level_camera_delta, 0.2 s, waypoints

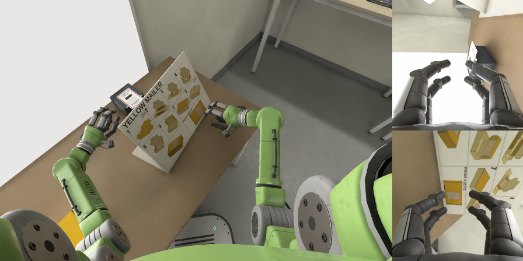R 67 657 444, -66 60 45, -54 -80 27, 44, tips 18 -30 147, 18 30 146, -18 30 147, -18 -30 147. L -347 647 445, 32 8 94, -1 100 -8, 27, tips 18 22 147, 18 -22 147, -18 -22 147, -18 22 146. Base. Camera 1531, 0 87 50, 100 0 0

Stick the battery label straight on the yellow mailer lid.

R500500500500500500501t500500500i500500500m500500500r500500500 L516526516500498500501t500500500i500500500m500500500r500500500 B500500500
